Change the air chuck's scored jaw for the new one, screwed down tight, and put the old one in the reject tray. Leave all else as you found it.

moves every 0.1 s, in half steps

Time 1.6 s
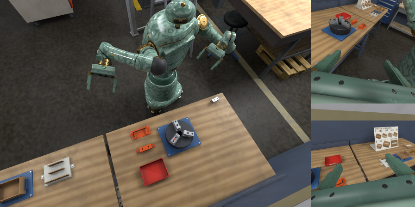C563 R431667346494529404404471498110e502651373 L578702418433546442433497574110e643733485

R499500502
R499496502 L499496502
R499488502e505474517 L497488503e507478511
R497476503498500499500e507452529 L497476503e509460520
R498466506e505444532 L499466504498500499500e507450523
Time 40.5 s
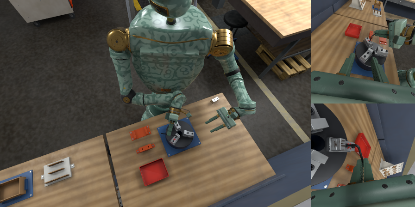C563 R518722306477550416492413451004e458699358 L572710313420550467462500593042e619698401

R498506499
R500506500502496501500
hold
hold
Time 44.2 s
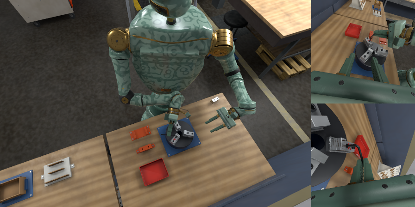C563 R518723305482546413496412453004e456698356 L571710313420550467462500593042e619698401

R500500490498468499500
R501502486500464500500
R503502484502460501500
R505502484500454503500
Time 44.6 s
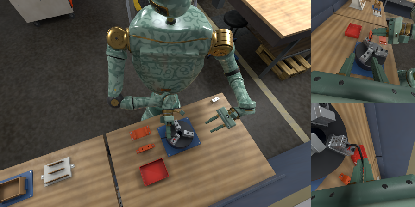C563 R519723302505546411507411454004e444689345 L571710313420550467462500593042e619698401

R507500482499450502500
R509502482500448500500
R511502483502452501500
R507502488500464503500
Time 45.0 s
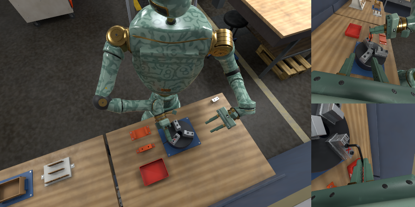C563 R521723298540545421525411462005e433671335 L571710313420550467462500593042e619698401

R505502494500476503500
R503502497500488503500
hold
R500502500500500500500
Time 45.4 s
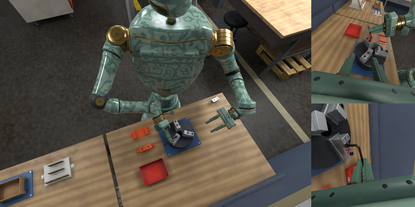C563 R522723297546546424529411464005e431666333 L572710313420550467462500593042e619698401

hold
hold
R500500500499500502511
hold
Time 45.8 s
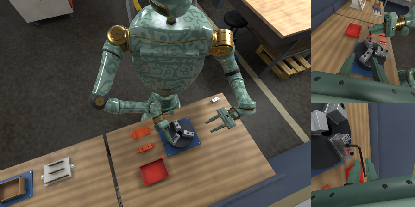C563 R522723297547545424529411464016e431666333 L572710313420550467462500593042e619698401

R500500500
hold
hold
R498494506
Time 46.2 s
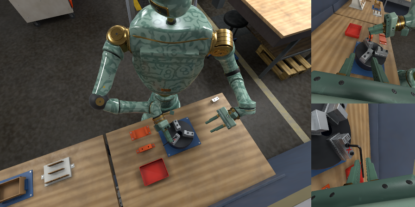C563 R522723298547545424529411465016e431666333 L572710313420550467462500593042e619698401

R493488512
R489472517503502500500
R489460517506502499500
R495458509522510498500
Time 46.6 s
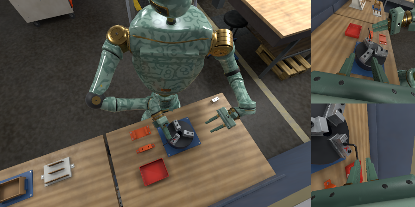C563 R519717301546548425528412460016e428663333 L571710313420550467462500593042e619698401

R500464503544518497485
R504472508562528496500
R503484515572536496500
R505496519574544501500
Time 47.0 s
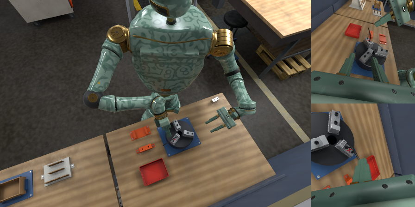C563 R520712303533578446512440421000e430654329 L572710313420550467462500593042e619698401

R506502518573548505500
R507508516571552511500
R507512513567554515500
R505518509557550518500
